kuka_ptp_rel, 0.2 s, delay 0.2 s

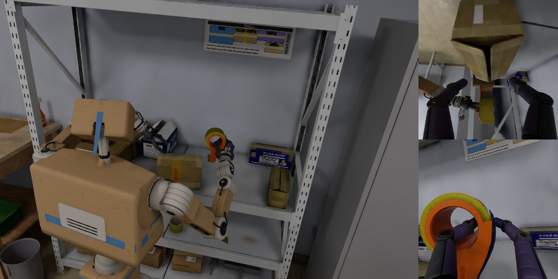R joints 33 20 -4 96 -21 -14 131, 646 -260 293, 92 33 23, 37 -92 -16, 20, tips 0 -22 145, 0 14 147. L joints 96 21 -72 67 -65 13 -18, 553 41 224, 26 -69 -68, 94 35 0, 79, tips 0 48 146, 0 -47 146. Torso joints 487. Base. Camera -735 -634 976, 86 28 -43, 35 -93 7

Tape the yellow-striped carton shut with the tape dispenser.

R: PTP_REL {A1 0.02, A2 -0.15, A3 0.31, A4 -0.95, A5 0.10, A6 0.55, A7 0.29}
R: GRIP(5.3)
L: PTP_REL {A1 -0.16, A2 0.06, A3 0.03, A4 0.17, A5 0.08, A6 -0.12, A7 0.02}
L: GRIP(79.4)
